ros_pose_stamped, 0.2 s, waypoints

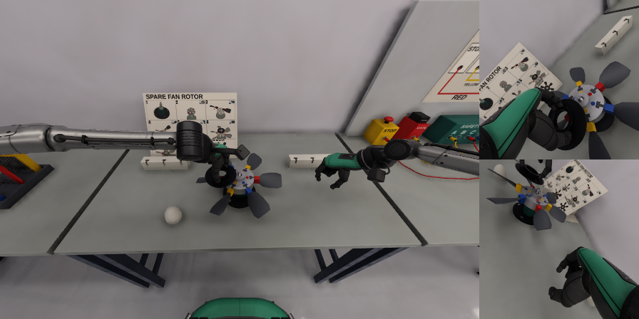R 468 -299 101, -1 0 -100, 70 71 -1, 20, tips 15 23 124, 16 71 126, 6 44 74, -10 40 66, -21 39 60. L 467 62 153, 0 0 -100, -98 20 0, 48, tips 16 -15 124, 24 -78 125, 6 -78 125, -10 -43 56, -22 -41 51. Base. Head 0 39. Camera 118 0 537, 73 0 -69, 0 -100 0
right_pose: {position: {x: 0.4682, y: -0.2991, z: 0.1013}, orientation: {x: -0.381, y: -0.925, z: 0.002, w: 0.003}}
right_gripper: {position: 0.0196}
right_thumb: {thumb_x: 0.0151, thumb_y: 0.0227, thumb_z: 0.1245}
right_index: {index_x: 0.0156, index_y: 0.0707, index_z: 0.1257}
right_middle: {middle_x: 0.0060, middle_y: 0.0438, middle_z: 0.0740}
right_ring: {ring_x: -0.0096, ring_y: 0.0401, ring_z: 0.0660}
right_little: {little_x: -0.0210, little_y: 0.0388, little_z: 0.0597}
left_pose: {position: {x: 0.4673, y: 0.0623, z: 0.1532}, orientation: {x: -0.632, y: 0.775, z: 0.002, w: 0.000}}
left_gripper: {position: 0.0478}
left_thumb: {thumb_x: 0.0161, thumb_y: -0.0154, thumb_z: 0.1243}
left_index: {index_x: 0.0241, index_y: -0.0779, index_z: 0.1253}
left_middle: {middle_x: 0.0064, middle_y: -0.0784, middle_z: 0.1252}
left_ring: {ring_x: -0.0099, ring_y: -0.0428, ring_z: 0.0562}
left_little: {little_x: -0.0217, little_y: -0.0413, little_z: 0.0513}
base: {forward: 0.0000, left: 0.0000, turn_left: 0.000}
head: {pan: 0.001, tilt: 0.681}

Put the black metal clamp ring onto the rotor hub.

right_pose: {position: {x: 0.4680, y: -0.2988, z: 0.1022}, orientation: {x: -0.383, y: -0.924, z: 0.002, w: 0.003}}
right_gripper: {position: 0.0204}
right_thumb: {thumb_x: 0.0153, thumb_y: 0.0224, thumb_z: 0.1238}
right_index: {index_x: 0.0155, index_y: 0.0708, index_z: 0.1250}
right_middle: {middle_x: 0.0060, middle_y: 0.0440, middle_z: 0.0737}
right_ring: {ring_x: -0.0096, ring_y: 0.0394, ring_z: 0.0653}
right_little: {little_x: -0.0207, little_y: 0.0387, little_z: 0.0597}
left_pose: {position: {x: 0.4776, y: 0.0291, z: 0.1529}, orientation: {x: -0.605, y: 0.796, z: 0.000, w: -0.001}}
left_gripper: {position: 0.0334}
left_thumb: {thumb_x: 0.0180, thumb_y: -0.0383, thumb_z: 0.1194}
left_index: {index_x: 0.0229, index_y: -0.0667, index_z: 0.1243}
left_middle: {middle_x: 0.0061, middle_y: -0.0682, middle_z: 0.1231}
left_ring: {ring_x: -0.0100, ring_y: -0.0431, ring_z: 0.0561}
left_little: {little_x: -0.0211, little_y: -0.0409, little_z: 0.0517}
base: {forward: 0.0000, left: 0.0005, turn_left: 0.001}
head: {pan: 0.009, tilt: 0.680}
